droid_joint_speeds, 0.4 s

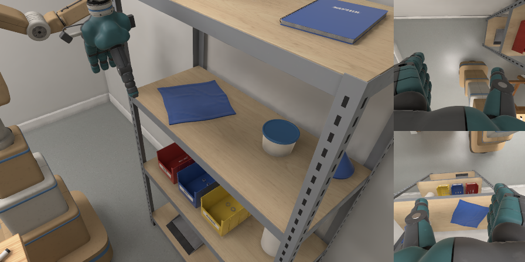R joints 0 125 113 -59 72 114, 394 -455 1297, 7 0 -100, 9 100 1, 156, tips 0 -96 181, 43 93 184, 14 93 184, -14 93 184, -43 93 184. L joints 51 14 60 16 -109 98, 653 241 1046, 0 0 -100, 0 -100 0, 156, tips 0 97 180, 43 -93 183, 14 -93 183, -14 -93 183, -43 -93 183. Torso joints 680. Camera 112 -1184 1718, 47 60 -65, 79 -61 0

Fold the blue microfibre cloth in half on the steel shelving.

[0.13, -0.42, -0.12, -0.42, 0.14, 0.29, 0.00, 0.000, 0.000, 0.000, 0.000, 0.000, 0.000, 0.000, 0.000, 0.000, 0.000, 0.000, 0.000, 0.000, 0.000, 0.000, 0.00, 0.00, 0.00, 0.00, 0.00, 0.00, 0.00, 0.000, 0.000, 0.000, 0.000, 0.000, 0.000, 0.000, 0.000, 0.000, 0.000, 0.000, 0.000, 0.000, 0.000, 0.000, 0.000]
